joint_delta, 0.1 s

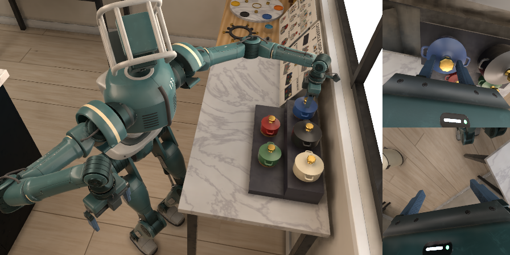R joints 53 92 -20 126 -68 115 -140, 275 -381 325, 0 0 -100, 0 100 0, 110. L joints 77 69 -70 63 82 -95 -162, 469 573 173, 0 0 -100, 43 -90 0, 50. Torso joints 405. Base. Camera 737 -598 1216, -41 52 -75, 78 63 1

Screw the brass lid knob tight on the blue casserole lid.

R500497501500499502502500 L505498501497496496501506 B500500500
